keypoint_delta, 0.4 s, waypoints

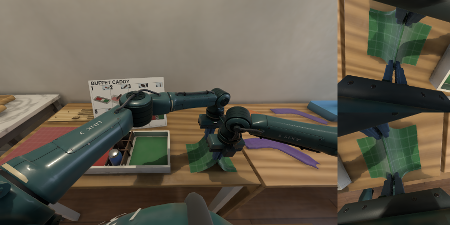R 196 421 254, 0 100 5, 100 0 4, 7. L 190 423 359, 1 100 -5, -100 0 -4, 7. Base. Camera 506, 0 61 79, 100 0 0

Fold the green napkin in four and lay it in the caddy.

R497455507504500500495500500 L499455507503500501494500501 B500500500
